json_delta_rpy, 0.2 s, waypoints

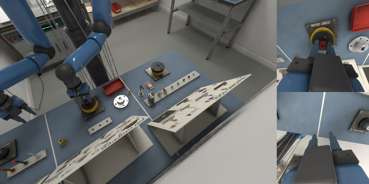R 319 -454 117, 0 1 -100, 36 -93 -1, 42. L 377 -181 83, 0 0 -100, 37 93 0, 29. Base. Camera 862 -121 680, -50 28 -82, 56 83 -5

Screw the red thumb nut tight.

{"right": {"position": {"x": 0.5, "y": 0.1, "z": -0.4}, "rotation": {"roll": -0.1, "pitch": 0.0, "yaw": -0.4}}, "left": {"position": {"x": 0.8, "y": -0.6, "z": 0.3}, "rotation": {"roll": 0.1, "pitch": 0.0, "yaw": 0.4}, "grip": 0.47}, "base": {"forward": 0.2, "left": 0.0, "turn_left": 0.0}}
